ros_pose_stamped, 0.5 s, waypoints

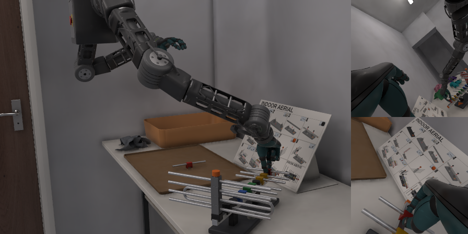R 491 -502 104, 4 0 -100, 75 66 3, 2, tips 15 35 124, 16 61 125, 6 45 63, -11 43 56. L 358 122 459, 24 -66 -71, -24 67 -70, 96, tips 15 12 123, 21 -106 124, 4 -106 125, -13 -107 122. Base. Camera -186 -1775 579, 27 94 -20, 96 -28 -4
right_pose: {position: {x: 0.4910, y: -0.5016, z: 0.1036}, orientation: {x: 0.415, y: 0.910, z: 0.007, w: 0.018}}
right_gripper: {position: 0.0023}
right_thumb: {thumb_x: 0.0153, thumb_y: 0.0354, thumb_z: 0.1239}
right_index: {index_x: 0.0155, index_y: 0.0606, index_z: 0.1249}
right_middle: {middle_x: 0.0061, middle_y: 0.0449, middle_z: 0.0630}
right_ring: {ring_x: -0.0106, ring_y: 0.0433, ring_z: 0.0555}
left_pose: {position: {x: 0.3585, y: 0.1216, z: 0.4590}, orientation: {x: -0.162, y: 0.911, z: -0.374, w: 0.068}}
left_gripper: {position: 0.0960}
left_thumb: {thumb_x: 0.0151, thumb_y: 0.0120, thumb_z: 0.1231}
left_index: {index_x: 0.0211, index_y: -0.1057, index_z: 0.1242}
left_middle: {middle_x: 0.0040, middle_y: -0.1062, middle_z: 0.1253}
left_ring: {ring_x: -0.0125, ring_y: -0.1069, ring_z: 0.1215}
base: {forward: 0.0000, left: 0.0000, turn_left: 0.000}

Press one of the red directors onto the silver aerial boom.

right_pose: {position: {x: 0.4925, y: -0.5020, z: 0.0918}, orientation: {x: 0.415, y: 0.910, z: 0.007, w: 0.019}}
right_gripper: {position: 0.0000}
right_thumb: {thumb_x: 0.0171, thumb_y: 0.0539, thumb_z: 0.1165}
right_index: {index_x: 0.0187, index_y: 0.0422, index_z: 0.1181}
right_middle: {middle_x: 0.0060, middle_y: 0.0450, middle_z: 0.0630}
right_ring: {ring_x: -0.0107, ring_y: 0.0433, ring_z: 0.0556}
left_pose: {position: {x: 0.3588, y: 0.1215, z: 0.4590}, orientation: {x: -0.162, y: 0.911, z: -0.374, w: 0.068}}
base: {forward: 0.0001, left: 0.0000, turn_left: 0.000}
